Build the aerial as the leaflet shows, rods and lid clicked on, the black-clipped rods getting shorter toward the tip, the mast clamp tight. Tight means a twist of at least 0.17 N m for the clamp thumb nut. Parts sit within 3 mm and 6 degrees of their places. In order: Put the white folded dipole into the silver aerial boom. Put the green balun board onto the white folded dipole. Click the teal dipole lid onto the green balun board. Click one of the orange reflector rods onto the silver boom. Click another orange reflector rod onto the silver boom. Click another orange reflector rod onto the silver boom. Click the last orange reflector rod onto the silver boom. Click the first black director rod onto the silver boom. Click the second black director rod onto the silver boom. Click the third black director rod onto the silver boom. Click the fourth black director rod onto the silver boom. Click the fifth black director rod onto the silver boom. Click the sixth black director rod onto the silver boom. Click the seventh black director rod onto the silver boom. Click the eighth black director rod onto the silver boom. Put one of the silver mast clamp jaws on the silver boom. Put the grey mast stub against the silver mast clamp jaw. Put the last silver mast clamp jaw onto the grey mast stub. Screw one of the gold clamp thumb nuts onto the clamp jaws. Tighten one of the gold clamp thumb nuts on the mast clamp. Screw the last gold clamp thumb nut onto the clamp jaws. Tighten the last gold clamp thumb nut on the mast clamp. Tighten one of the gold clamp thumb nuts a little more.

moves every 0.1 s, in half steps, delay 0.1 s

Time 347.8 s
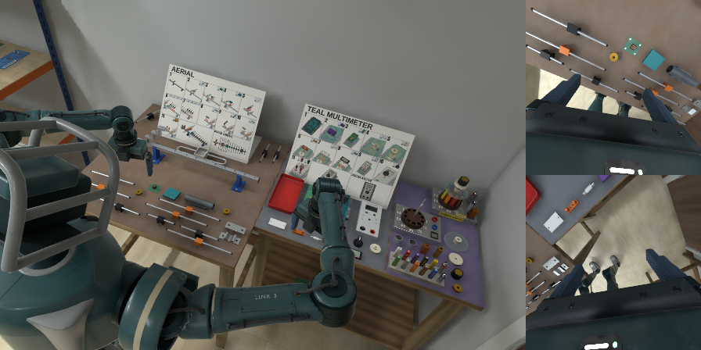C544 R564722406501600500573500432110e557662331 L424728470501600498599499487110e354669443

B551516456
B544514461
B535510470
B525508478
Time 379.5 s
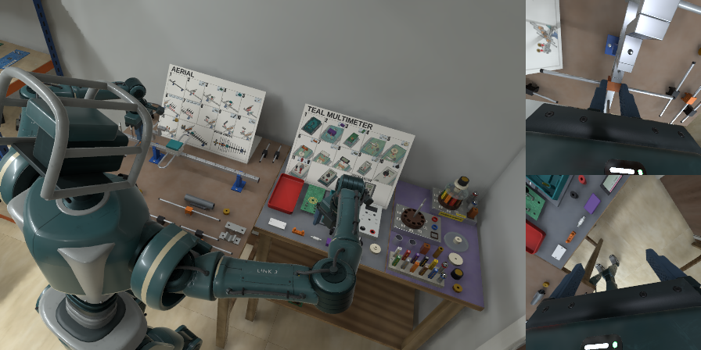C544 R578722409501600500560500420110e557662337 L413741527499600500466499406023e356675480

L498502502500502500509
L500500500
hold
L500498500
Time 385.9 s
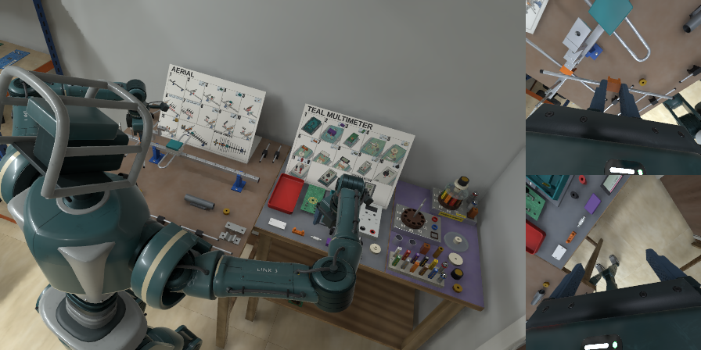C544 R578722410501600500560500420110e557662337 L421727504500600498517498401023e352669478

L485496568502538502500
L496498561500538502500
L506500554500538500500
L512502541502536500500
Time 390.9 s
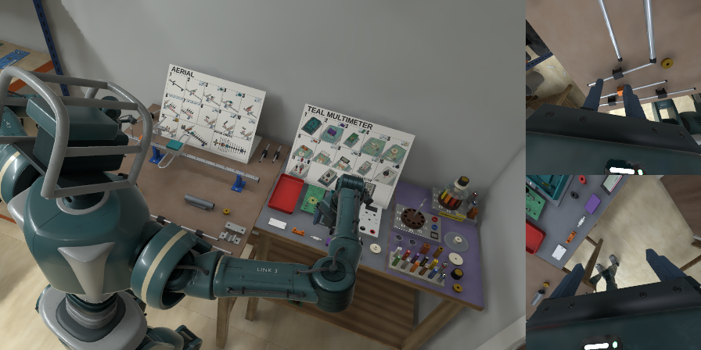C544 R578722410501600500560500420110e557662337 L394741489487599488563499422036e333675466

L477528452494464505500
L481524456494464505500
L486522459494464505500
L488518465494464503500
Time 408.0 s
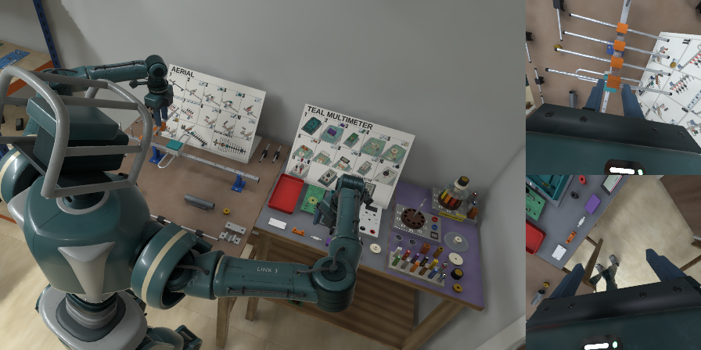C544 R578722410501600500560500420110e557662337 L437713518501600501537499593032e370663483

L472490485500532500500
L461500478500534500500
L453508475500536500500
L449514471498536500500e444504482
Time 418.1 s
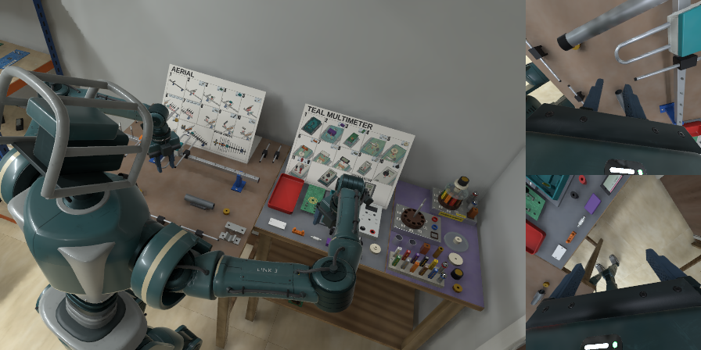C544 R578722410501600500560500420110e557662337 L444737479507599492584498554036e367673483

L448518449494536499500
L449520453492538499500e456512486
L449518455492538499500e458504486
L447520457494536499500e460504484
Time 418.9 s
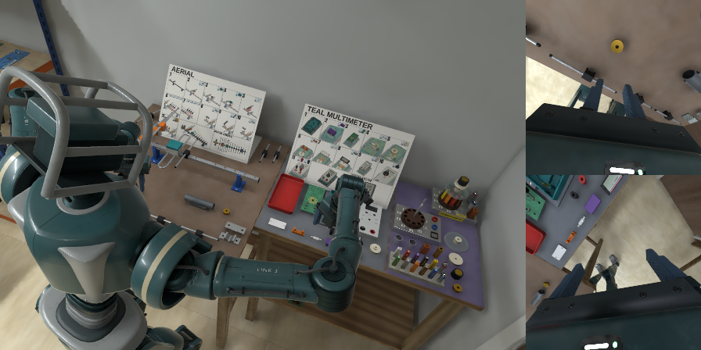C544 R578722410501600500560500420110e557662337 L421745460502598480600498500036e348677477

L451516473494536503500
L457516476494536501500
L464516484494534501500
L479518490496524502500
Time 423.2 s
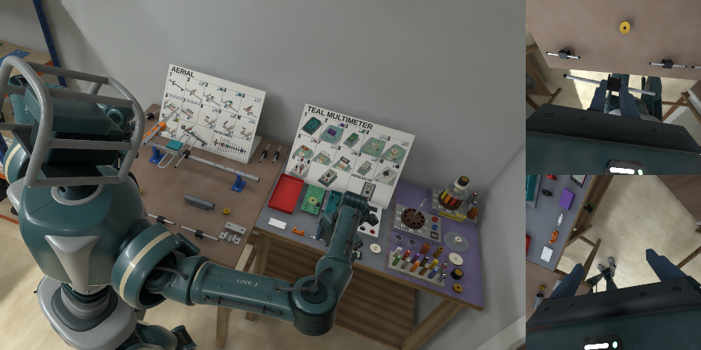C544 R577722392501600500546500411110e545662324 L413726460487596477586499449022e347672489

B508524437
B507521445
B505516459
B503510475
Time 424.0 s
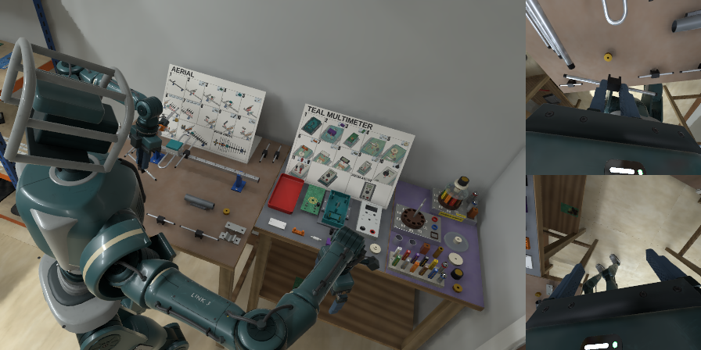C544 R570722367501600500524500403110e523662308 L427726472482596480572499430022e370672515

hold
L500500500500506500500
L504500498500512500500
L517502490500522500500
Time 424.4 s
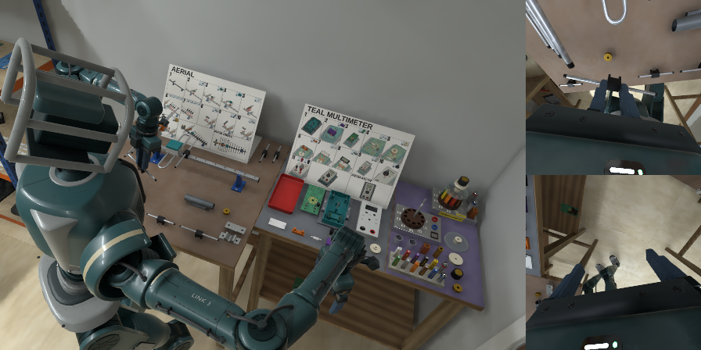C544 R570722367501600500524500403110e523662308 L427726472482596481571499429022e370672515

L533504488500530500500
L546506495500534500500
L553506506500536500500
L561506522500536500500
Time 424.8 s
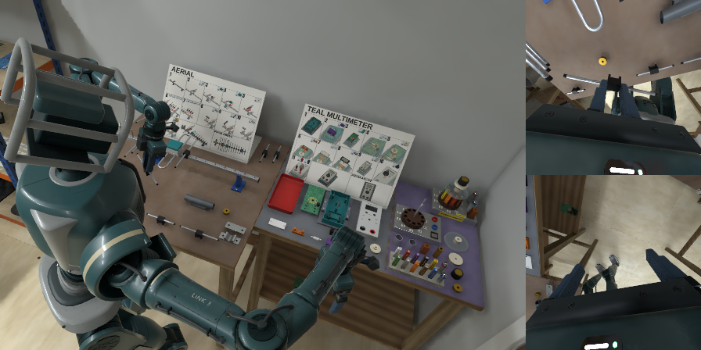C544 R570722367501600500524500403110e523662308 L433726471478596485555500416022e381671518

L564506535500534500500
L563508548500534500500
L560512556500536498500e546496495
L559512564500536498500
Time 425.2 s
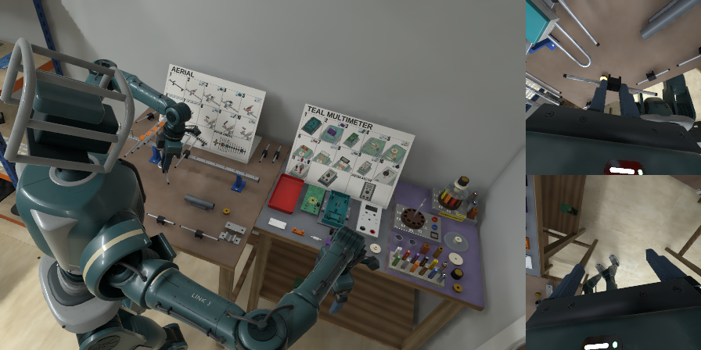C544 R570722367501600500524500403110e523662308 L446728478474596491531499405022e395671518

L555512569502536500500
L551512569502536500500
L547514567500536500500
L539514562500536498500
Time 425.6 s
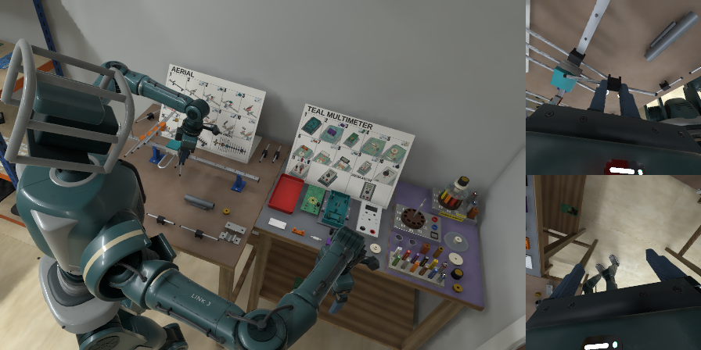C544 R570722367501600500524500403110e523662308 L459731492472596498504499400022e403672517

L534514559502536498500
L525514550502534500500
L518514536500532500500e514494497
L510516519500524500500e504500500
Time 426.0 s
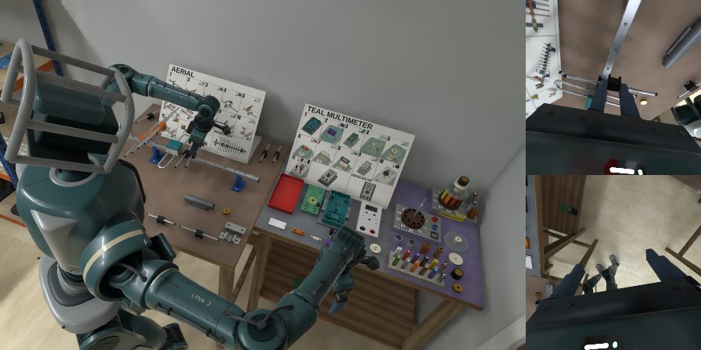C544 R570722367501600500524500403110e523662308 L466734505473596505477499403022e408673516

L505516506500512498500e502506500
hold
L500504500
hold
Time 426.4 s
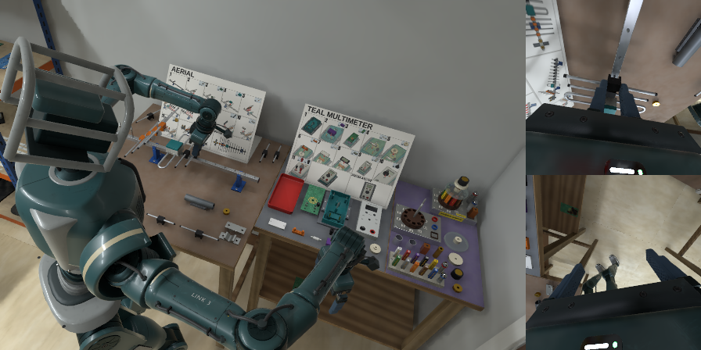C544 R570722367501600500524500403110e523662308 L467737508474596508466499406022e409673516

hold
L500504498500500502500
L502508498
L502510498
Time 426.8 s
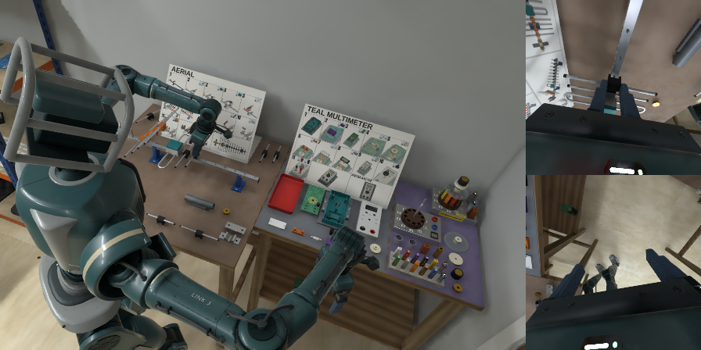C544 R570722367501600500524500403110e523661308 L468737507474596508466499406022e409673516

L500510500
L498512502
L498512502
L500512500
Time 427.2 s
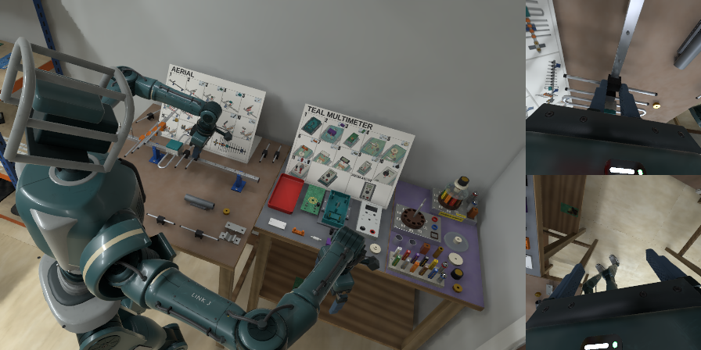C544 R570722367501600500524500403110e523661308 L468740507474596508466498406022e409674516

L500510500
L500510500
L498512500
L498514500500500502500
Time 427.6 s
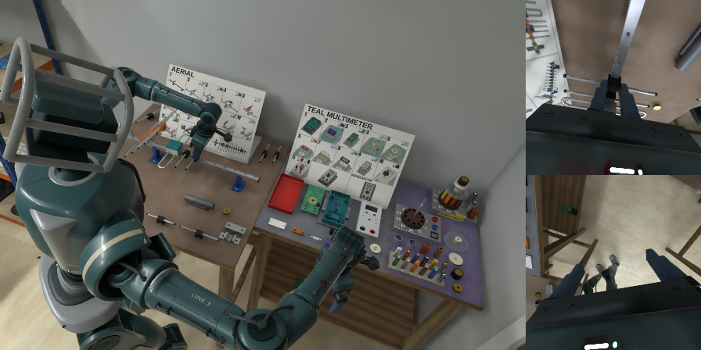C544 R570722367501600500524500403110e523661308 L468741507474596508466499406022e409675516

hold
hold
L498508500
L498502500500500500514
L498500500500500500509
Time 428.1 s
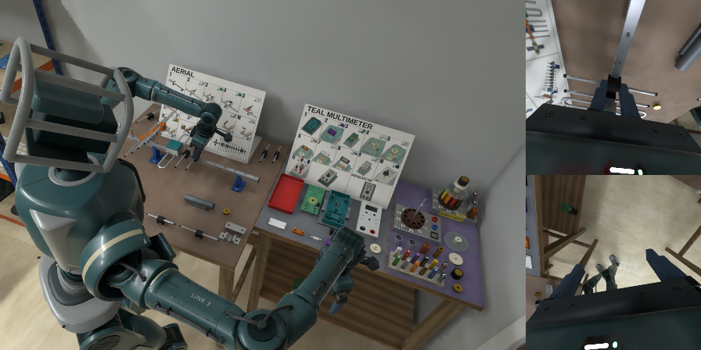C544 R570722367501600500524500403110e523661308 L468741507473596508466499406022e410675516

L498500500
hold
L500498500
L500488502
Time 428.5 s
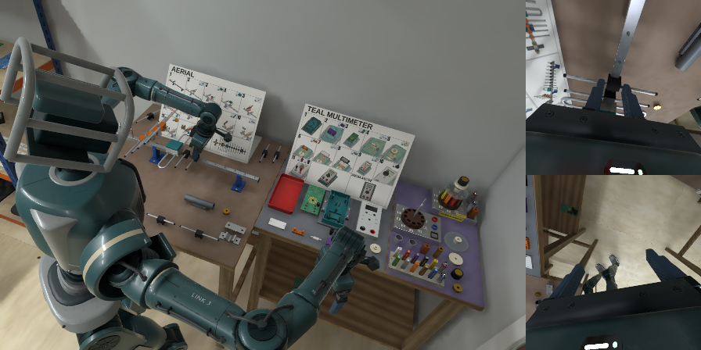C544 R570722367501600500524500403110e523662308 L468741507474596508466499406031e409675516

L501472508500502498500
L499458526500508496500
L493446549497512494505
L481438566495512492500
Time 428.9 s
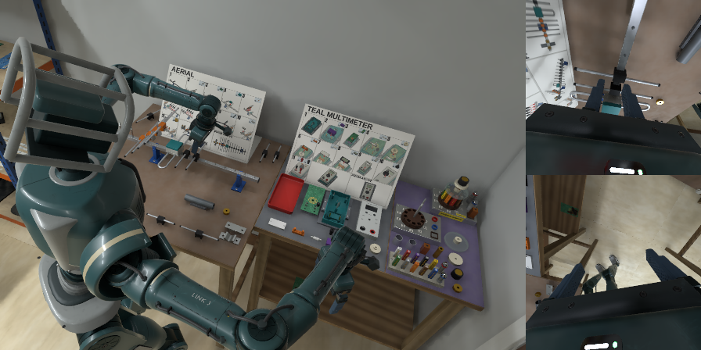C544 R570722367501600500524500403110e523661308 L467734511476597509462499407031e407673516

L471434571495514490500
L459434571497514490500e436472505
L449436570497512492500
L437446569497512492500
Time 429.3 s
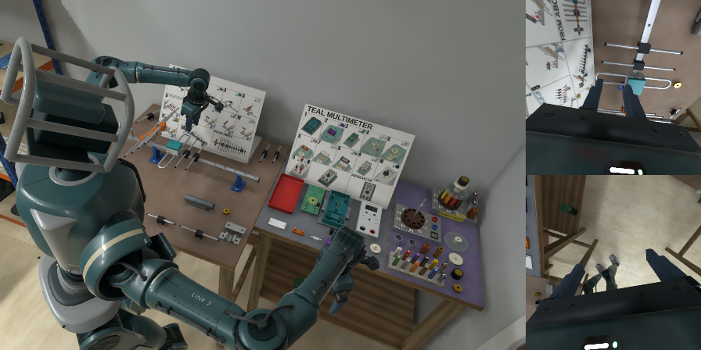C544 R570722367501600500524500403110e523662308 L460720527483598508453499412036e396668518

L425458566495510492500
L414474563497508494503
L410488562498508496500
L410504562498506498496
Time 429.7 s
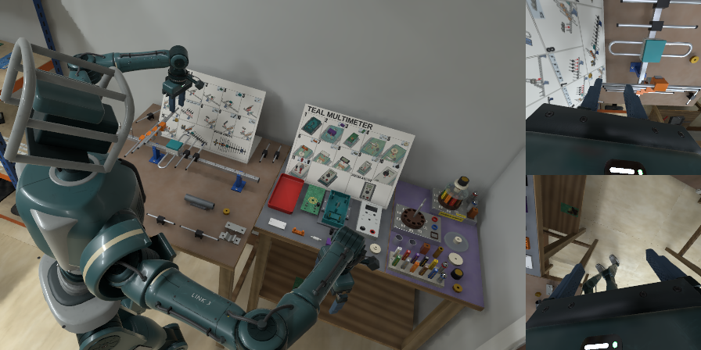C544 R570722367501600500524500403110e523662308 L443712541489599506447499415039e379667517

L412514564498506496500
L418524563
L424534564500504498500
L433544567498504498500
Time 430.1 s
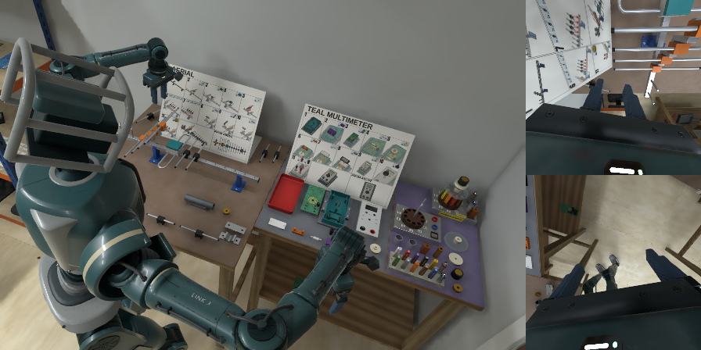C544 R570722367501600500524500403110e523662308 L424715555492600505443499418035e366671514

L435550573498504496500
L445558574e504504500
L456564575500502498500
L469568572500504496500
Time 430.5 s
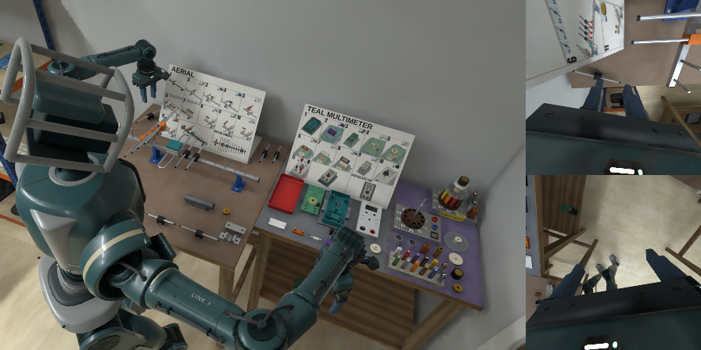C544 R570722367501600500524500403110e523662308 L411727571494600503441499419035e363673513

L477578567498506496500
L488582554498506496500
L494586539500504496500
L498570520500502496500
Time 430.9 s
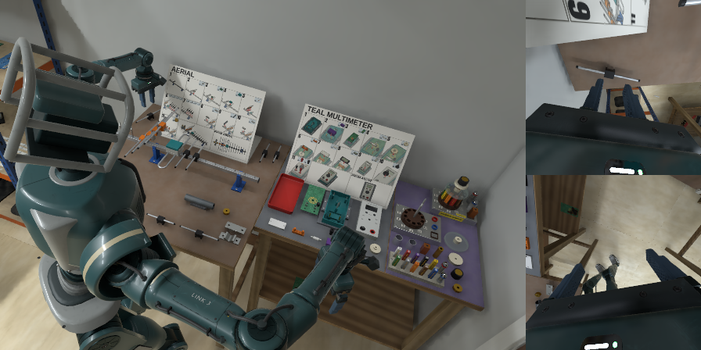C544 R570722367501600500524500403110e523662308 L406744584497600500438498421035e374677516

L501546508500502498500
L502524502
hold
hold
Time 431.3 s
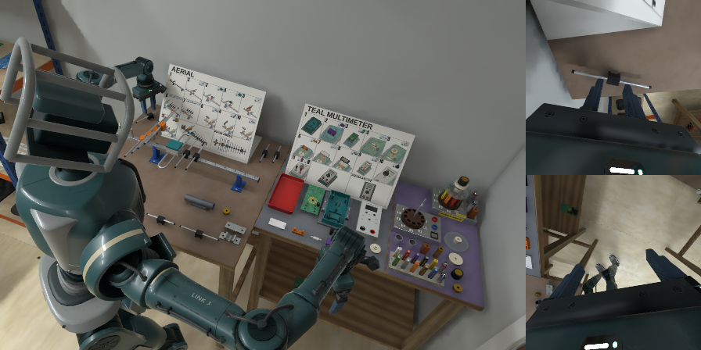C544 R570722367501600500524500403110e523662308 L406753586498600500437499422035e380682517

hold
L502510500
L504522498500498498500
L504524498
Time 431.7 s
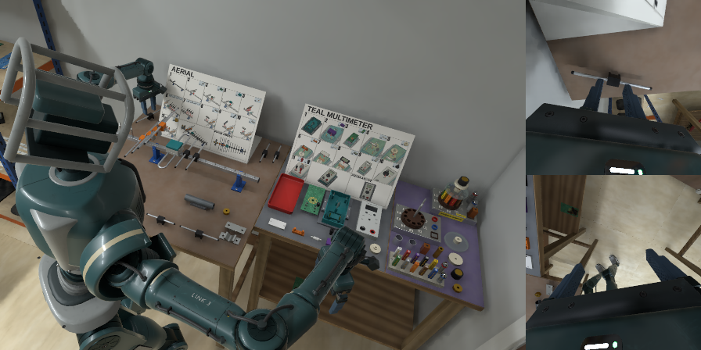C544 R570722367501600500524500403110e523662308 L406754586498600500437499422035e380683517

L502518500
hold
L500502502
L500500502500500500476
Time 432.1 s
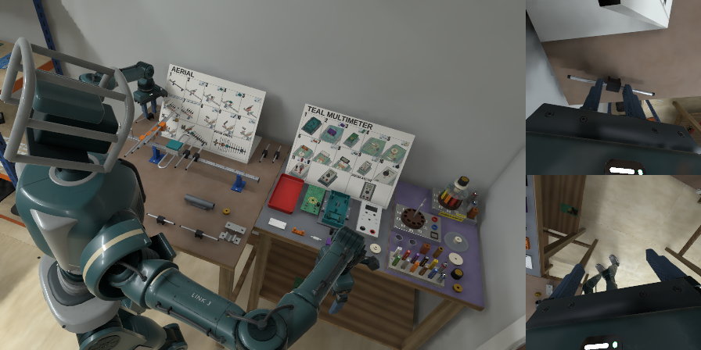C544 R570722367501600500524500403110e523662308 L406758586499600500438499422036e381685517

hold
hold
hold
L500498500
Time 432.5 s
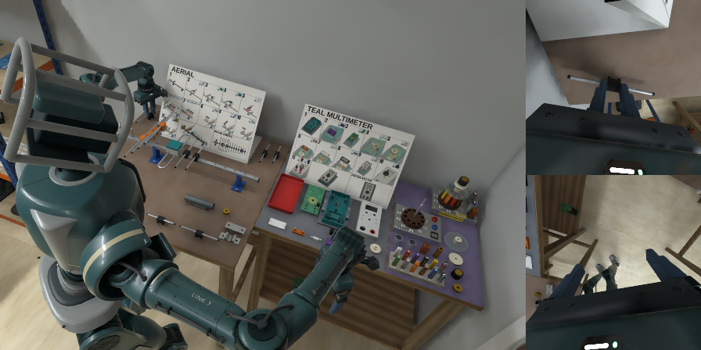C544 R570722367501600500524500403110e523662308 L406758586499600500438499422023e382685517

L500488498
L499472494500496500500
L498454478500490500500
L493438456500486500500e422458488
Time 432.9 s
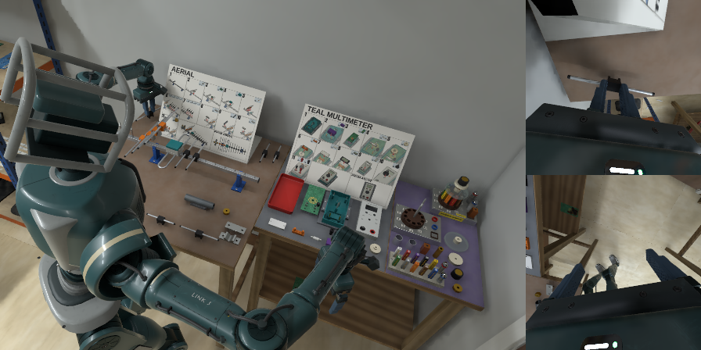C544 R570722367501600500524500403110e523662308 L406753585499600500440499420023e379683517

L496426442500486500500
L505416435500486500500
L515416430498486500500
L523416427498486500500
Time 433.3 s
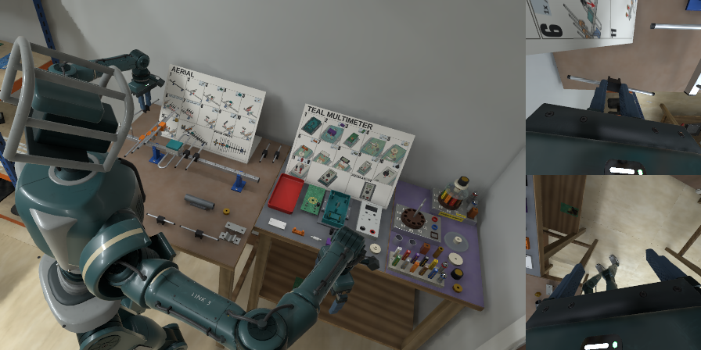C544 R570722367501600500524500403110e523661309 L407737572499600501448501414023e362676513

L528418427498488500500
L534422426498490500500
L543428427496490500500
L553432426496492500500
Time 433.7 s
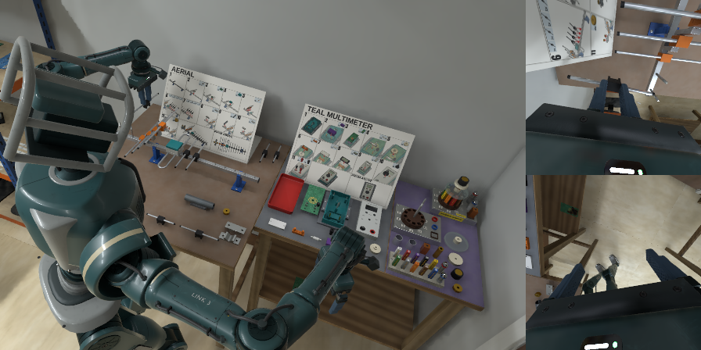C544 R570722367501600500524500403110e523661309 L413719556499600501456500410023e355674510

L561440427498494500500
L569450426500494500500
L575464428498494500500e542482516
L581480427e552480519
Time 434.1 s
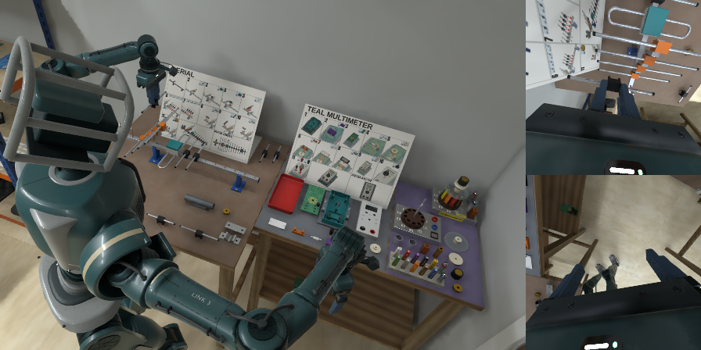C544 R570722367501600500524500403110e523661309 L426707540499600501461500408023e358672511

L585494431e556484518
L587506432e562486518
L588520436
L588532436
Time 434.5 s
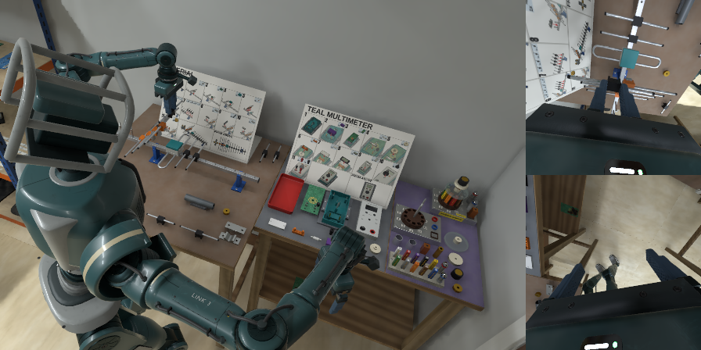C544 R570722367501600500524500403110e523662308 L445706525498600500462499408023e371668515

L588546438
L585554445
L580562453e577506502
L572568458
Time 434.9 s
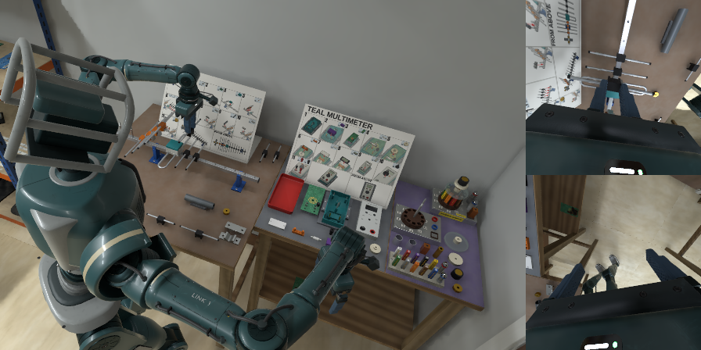C544 R570722367501600500524500403110e523662308 L464717512498600500462499408023e388668518

L561574465500498498500
L549578471500496498500
L528564483500494498500
L512544495500494500500
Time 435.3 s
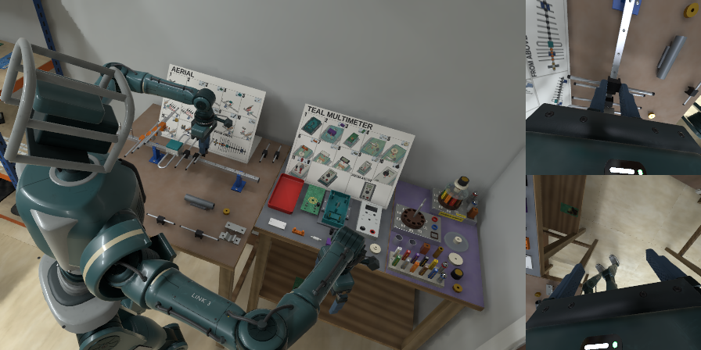C544 R570722367501600500524500403110e523662308 L476733505498600499464499407023e402673517

L502522500
L500506500
hold
hold
L500504500502500502500
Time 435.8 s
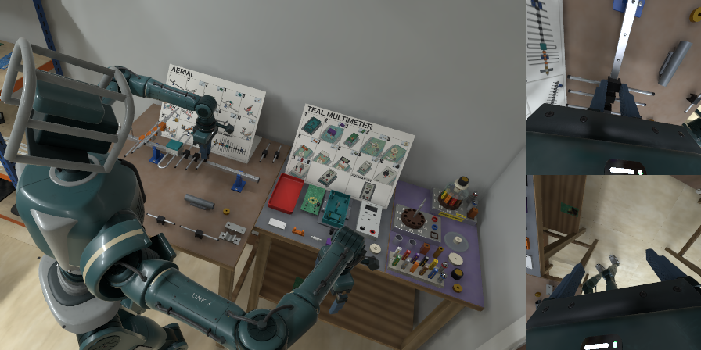C544 R570722367501600500524500403110e523662308 L477737504498600499466499406023e404675517

L500506500502500504500
L500508500502500504500
L498510500
L498512500
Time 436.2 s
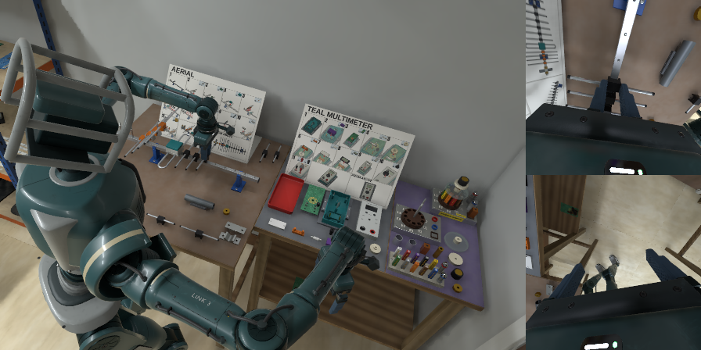C544 R570722367501600500524500403110e523662308 L477739504496600501466500406023e405675517

L500510500
L500510502
L500512502
L498510500
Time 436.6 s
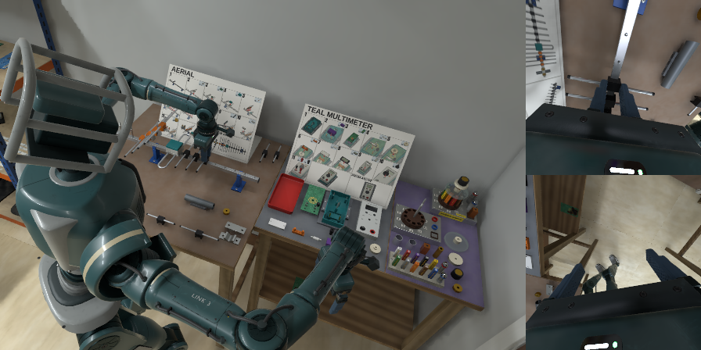C544 R570722367501600500524500403110e523662308 L477741504496600501466499406023e406676517

L498510502
L498512502
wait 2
L498504500
L498498500500500502515
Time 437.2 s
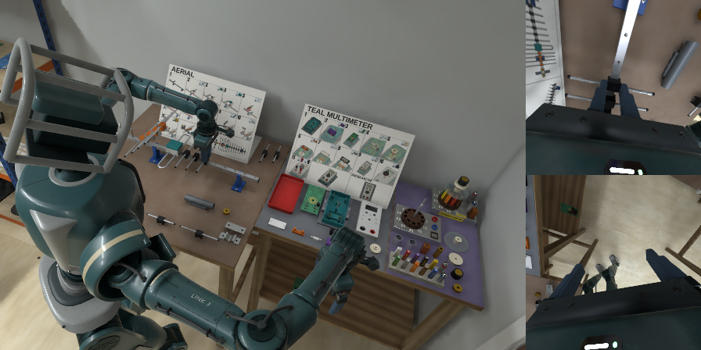C544 R570722367501600500524500403110e523662308 L477741504497600501466500406023e406677516

L498496500500500502509
hold
L500498500
L500498500
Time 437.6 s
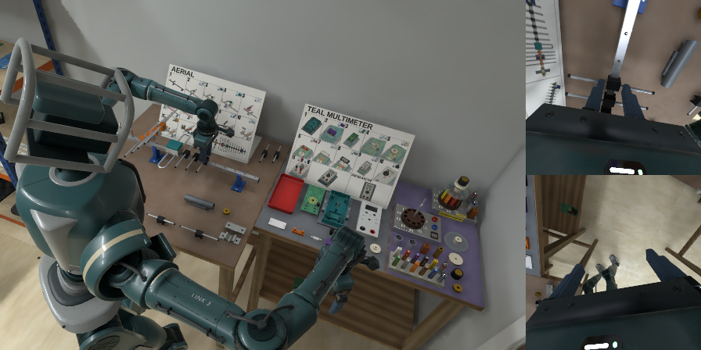C544 R570722367501600500524500403110e523662308 L476741504496600501466499406032e406677517

L500488500
L500478498500496500500
L501478490500484500500
Re500500500 L502484478500472498504e504488500
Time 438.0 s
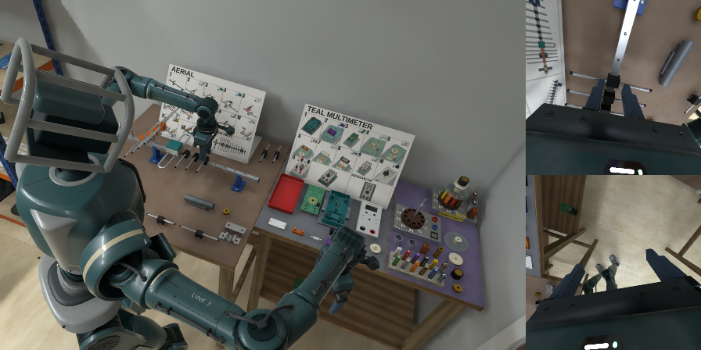C544 R570722367501600500524500403110e523662308 L476738504496600501468499405032e406676517

L502490464500466498500e506490499
L501496450500464500500e512496497
L502502439500464500500e518502496
L503504435500462500500e520504496
